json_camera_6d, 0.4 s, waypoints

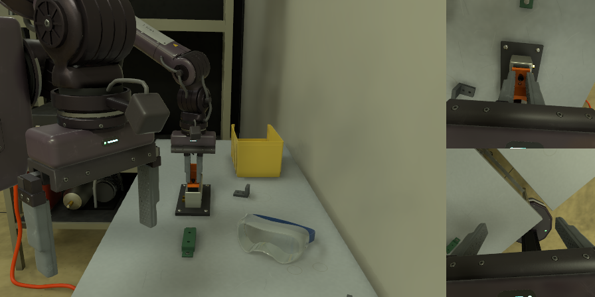R -124 90 392, -3 95 30, -62 22 -75, 110. L -78 76 989, -3 95 30, -100 -2 -4, 16. Base. Camera 460, 2 -95 -30
{"right": {"position": [-0.124, 0.090, 0.392], "rotation": [0.784, 0.204, -0.587, -0.621, 0.218, -0.753], "gripper": 0.110}, "left": {"position": [-0.078, 0.076, 0.989], "rotation": [0.028, 0.298, -0.954, -0.999, -0.019, -0.035], "gripper": 0.016}, "base": [0.000, 0.000, 0.000]}

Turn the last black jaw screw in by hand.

{"right": {"position": [-0.125, 0.090, 0.392], "rotation": [0.784, 0.203, -0.587, -0.621, 0.219, -0.753], "gripper": 0.110}, "left": {"position": [-0.078, 0.075, 0.989], "rotation": [0.218, 0.295, -0.930, -0.976, 0.036, -0.217], "gripper": 0.016}, "base": [0.000, 0.000, 0.000]}
